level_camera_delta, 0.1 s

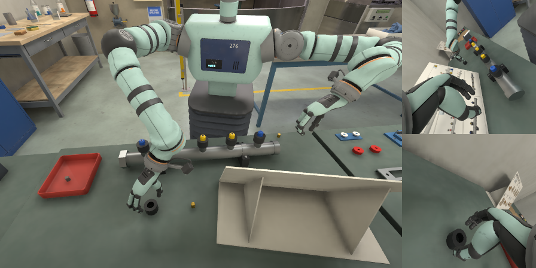R -146 480 266, 0 100 0, -74 0 -67, 49, tips 13 8 105, 20 70 105, 6 71 105. L 313 338 415, 0 100 0, 94 0 33, 25, tips 13 -21 105, 20 -58 106, 6 -58 106. Base. Camera 528, 0 65 76, 100 0 0

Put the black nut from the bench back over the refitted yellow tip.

R501520500500500500499t500501500i500500500 L500500500500500500499t500500500 B500500500
